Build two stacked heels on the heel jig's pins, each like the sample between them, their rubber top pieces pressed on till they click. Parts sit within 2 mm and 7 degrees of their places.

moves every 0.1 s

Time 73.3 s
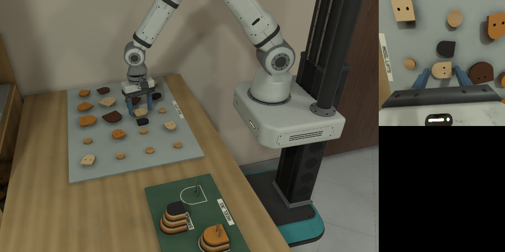C536 R451670513500600500413500451065e510541520

R501500500500500500475
hold
hold
hold
hold
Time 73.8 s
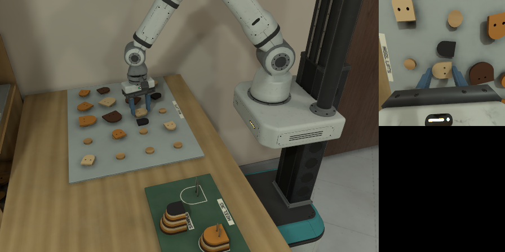C536 R452670513500600500413500451049e510541520

hold
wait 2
R500485499
R502470496
R508460483500496500500
R514459468500490500500
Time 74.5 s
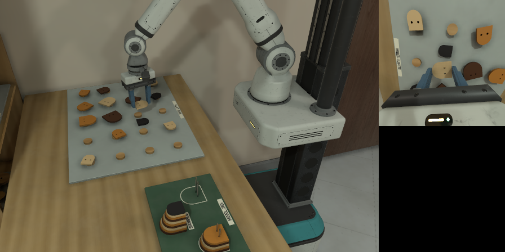C536 R454658508500600500415500447049e517536520

R519466454500481500500
R523476446500473500500
R525485441500465500500
R527490440500459499500
R527495439499456499500
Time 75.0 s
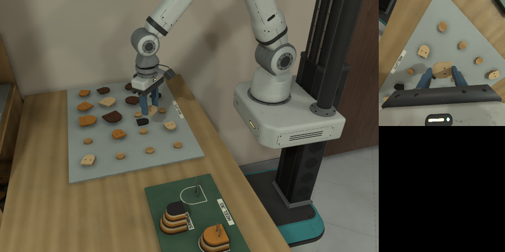C536 R467647479500600501460501408049e531530509

R527498439499456500500
R527500439499456500500
R527500439500455500500
R526501439500455499500
R527501439499456499500
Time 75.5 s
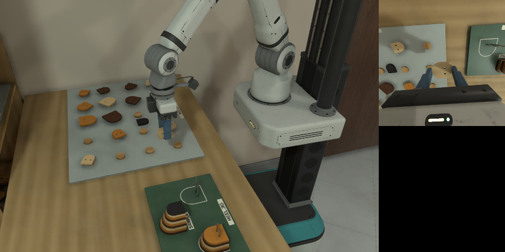C536 R481647446500600501540501408049e535532496

R527501439499456500500
R527501439499456500500
R526501438500455500500
R526501439500456500500
R527500439499456500500
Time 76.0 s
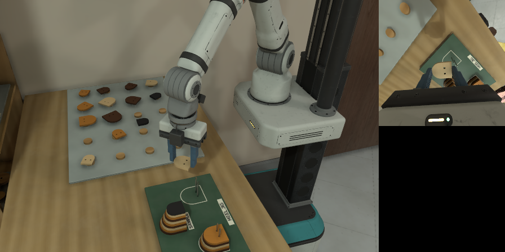C536 R495647414499600501594501467049e539538480

R527500439499457499500
R527501439500461499500
R526501440500467500500
R525500445499477500500
R522500451499486500500
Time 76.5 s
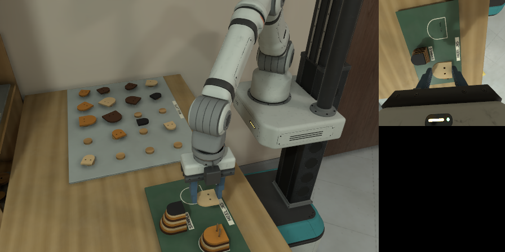C536 R509647383500600501597500526049e543550461

R517501462499493500500
R512501473
R506500487
hold
hold
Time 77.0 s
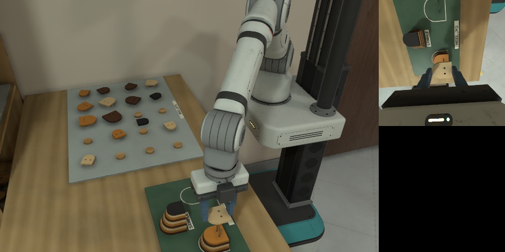C536 R513647373500600500595500530049e544557454

R499499500
hold
hold
hold
R500509500500499499500
R500518500
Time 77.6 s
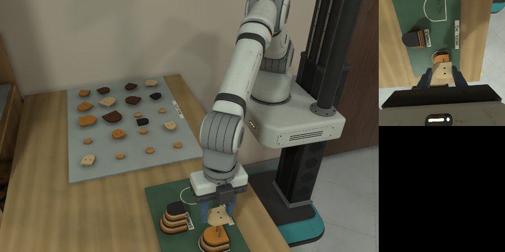C536 R513650373501600500595499530049e544558454

R500521500
R500517501
R500513501
R500511500
R500513500
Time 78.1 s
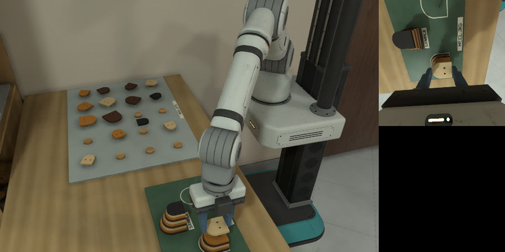C536 R513658373501600500595499530049e543561452

R501517501
R500516501
R500512501
R500507501
hold
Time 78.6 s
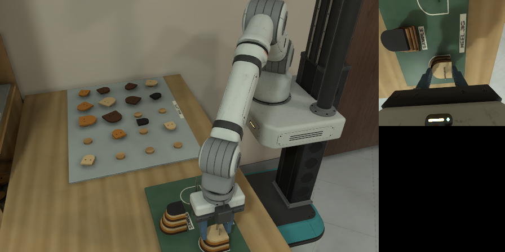C536 R513664373501600500595499530049e543563450

hold
R500502500501500500515
R500502500501500500512
hold
hold
hold
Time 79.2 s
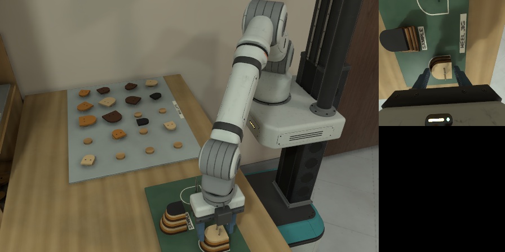C536 R513664373501600501595499530061e542564449

hold
R499481502
R496465507499500500495
R485466524499501500500
R474479543500504500500
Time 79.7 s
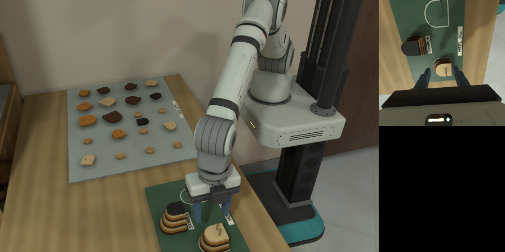C536 R509653380501600500596499529056e542557455

R467490554501510500500
R466496558501517500500
R466499558501526500500
R465500558500533500500
R467499555500539500500
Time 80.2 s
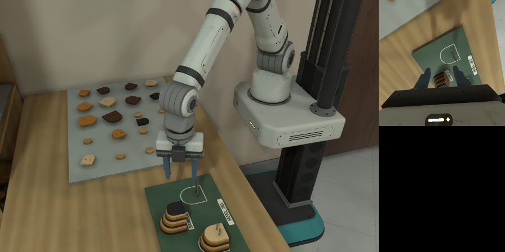C536 R491651411501600499599499485056e536544473

R469499553501543500500
R470500551501544500500
R470500551501544500500
R469500551501544500500
R470500550501544500500
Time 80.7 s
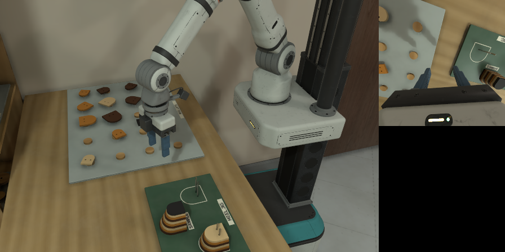C536 R474651438501600500556499417056e530538487

R470500550501544500500
R470499551501544500500
R470499551501544500500
R470500551501544501500
R470500550501544501500
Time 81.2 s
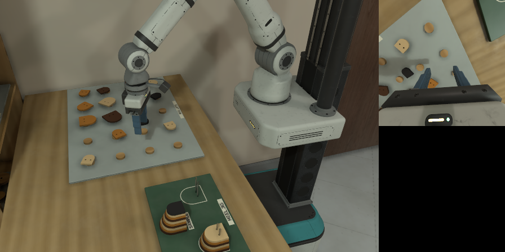C536 R458651465500600500477500403056e523537499

R470500550500544500500
R470500551500544500500
R470500551501544500500
R470500551501544500500
R470500550500544501500
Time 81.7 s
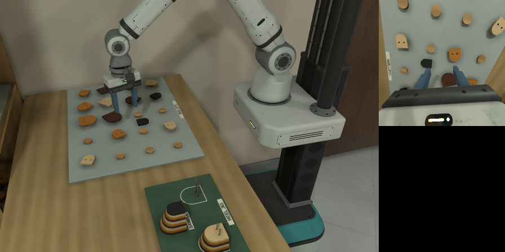C536 R442651492501600500413501451056e515539511

R470500551500544501500
R470499551501544500500
R470500550501544500500
R470501550500544500500
R470501553500543500500
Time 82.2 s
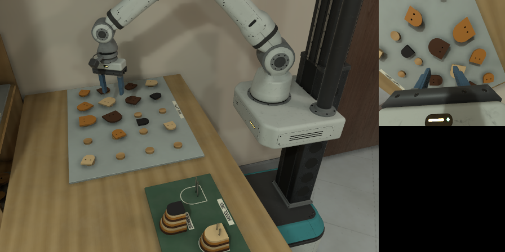C536 R426651519501600499405501531056e506545523

R468502555501541500500
R467505556501536500500
R467509555501529501500
R471515550500519501500
R476521542500511501500
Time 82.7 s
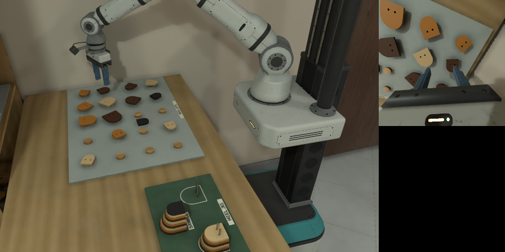C536 R409656548500600499434501575056e494558537

R484523527501505500500
R492521514501502500500
R497513504
hold
hold
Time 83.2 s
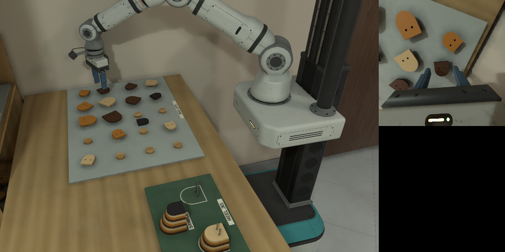C536 R406664553501600500436500577056e488567541

hold
hold
R501508500
R502515500
R501516500
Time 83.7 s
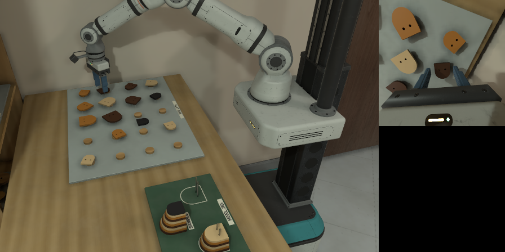C536 R406668553501600500436500577056e488568541

R500511500500501501500
hold
R501502500500500500500
hold
R500500500500500500475
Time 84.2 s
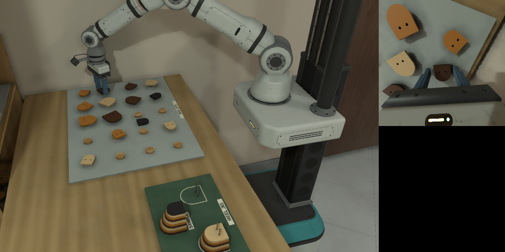C536 R406670553500600500437500577056e487569541

hold
hold
hold
hold
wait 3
R501485499
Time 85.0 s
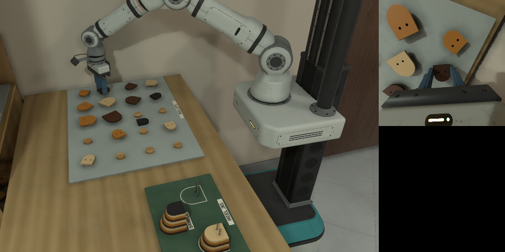C536 R406670553500600500437500578042e487569541

R503471496
R510461484500498500500
R518461471500495500500
R525466458500491500500
R530475449500486499500
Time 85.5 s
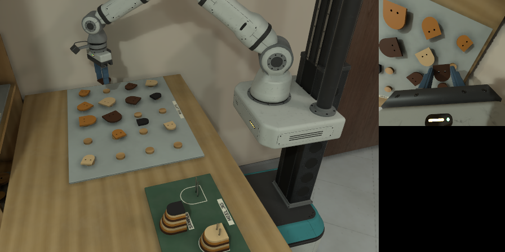C536 R413652542499600500431499573042e497554534

R533485445500481499500
R534491443500476499500
R535495443499473500500
R535497443499471500500
R535499443500469499500
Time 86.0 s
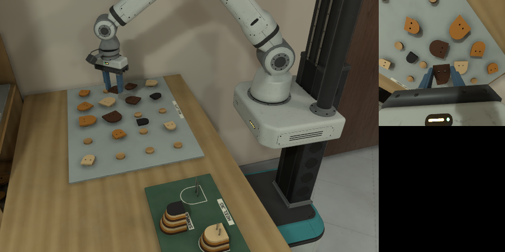C536 R431648512499600500407499536042e510541521

R534499443500469499500
R534500443499469499500
R534500443499469500500
R535500443500470500500
R535500443500470500500
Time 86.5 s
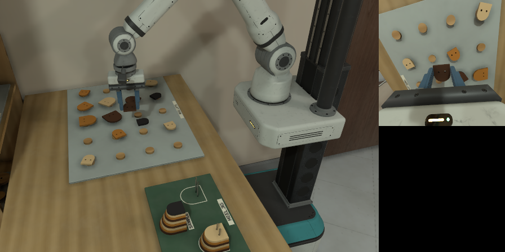C536 R450648481499600501402500479042e520536508

R534499443499469499500
R534500443499469499500
R534500443500470500500
R535500443500470500500
R535499443499469499500
